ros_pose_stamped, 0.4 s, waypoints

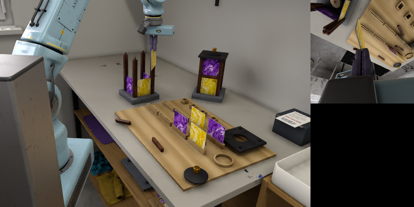R 546 -267 264, 4 -1 -100, -20 -98 1, 1. Base. Camera -494 -298 504, 91 1 -42, 3 -100 3
pose: {position: {x: 0.5459, y: -0.2667, z: 0.2638}, orientation: {x: 0.995, y: -0.102, z: 0.023, w: 0.005}}
gripper: {position: 0.0010}
base: {forward: 0.0000, left: 0.0000, turn_left: 0.000}

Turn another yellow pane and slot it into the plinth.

pose: {position: {x: 0.6231, y: -0.1897, z: 0.3179}, orientation: {x: 0.940, y: -0.340, z: 0.035, w: 0.017}}
gripper: {position: 0.0000}
